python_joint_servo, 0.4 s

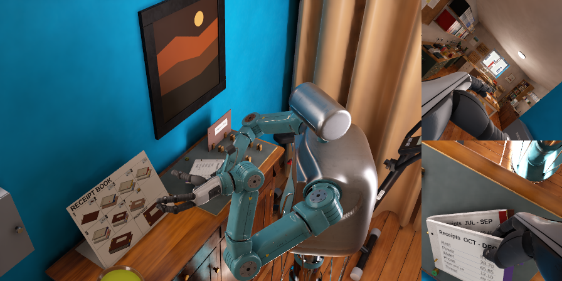R joints 64 32 -91 106 35 -104 -65, 449 -247 81, 68 -67 -30, -30 13 -95, 1, tips 16 46 122, 21 63 124, 5 61 124. L joints 64 32 1 128 -1 -105 102, 465 407 611, 99 -11 0, -11 -99 0, 96, tips 15 12 123, 21 -106 124, 4 -106 125. Torso joints 515. Base. Camera 229 1176 1339, 12 -80 -59, -99 -13 -3
right.servo_j([1.109, 0.564, -1.588, 1.849, 0.602, -1.808, -1.135])
right.gripper.move(0.001)
right.move_thumb(0.016, 0.046, 0.122)
right.move_index(0.021, 0.063, 0.124)
right.move_middle(0.005, 0.061, 0.124)
left.servo_j([1.125, 0.552, 0.025, 2.236, -0.019, -1.837, 1.783])
left.gripper.move(0.096)
left.move_thumb(0.015, 0.012, 0.123)
left.move_index(0.021, -0.106, 0.124)
left.move_middle(0.004, -0.106, 0.125)
torso.move(0.515)
base.move(0.000, 0.000, 0.000)

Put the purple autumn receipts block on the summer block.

right.servo_j([1.133, 0.518, -1.586, 1.782, 0.664, -1.859, -1.200])
right.gripper.move(0.000)
right.move_thumb(0.018, 0.065, 0.112)
right.move_index(0.020, 0.048, 0.119)
right.move_middle(0.005, 0.053, 0.121)
